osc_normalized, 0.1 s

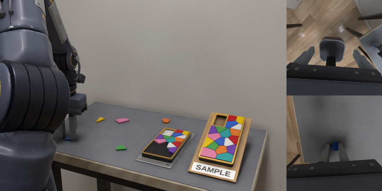R 400 -306 15, 0 0 -100, -59 -80 0, 22. L 446 -7 251, 0 0 -100, 0 -100 0, 110. Base. Camera -485 -191 437, 88 -35 -33, -37 -93 0

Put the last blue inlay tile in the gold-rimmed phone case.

[-0.008, -0.015, 0.038, 0.000, 0.000, 0.000, 0.69, 0.000, 0.000, 0.000, 0.000, 0.000, 0.000, -1.00, 0.000, 0.000, 0.000]
